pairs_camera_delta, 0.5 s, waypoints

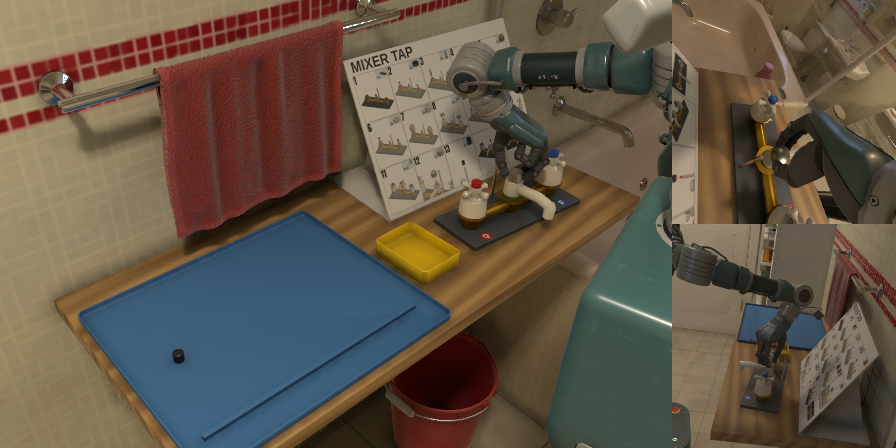R 327 -97 1200, -1 82 57, 100 4 -4, 20, tips 14 28 124, 23 62 125, 6 64 125, -10 43 56, -22 42 51. Base. Camera 698, 1 -82 -57

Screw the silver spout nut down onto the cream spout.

position x=+0 y=-1 z=-1 rotation rx=-0.3 ry=+18.1 rz=+12.5 grip=-15 thumb thumb_x=+2 thumb_y=+7 thumb_z=-1 index index_x=-1 index_y=-4 index_z=-1 middle middle_x=-1 middle_y=-4 middle_z=-1 ring ring_x=+0 ring_y=+0 ring_z=+0 little little_x=+0 little_y=+0 little_z=+0 | base forward=+0 left=+0 turn_left=+0.0
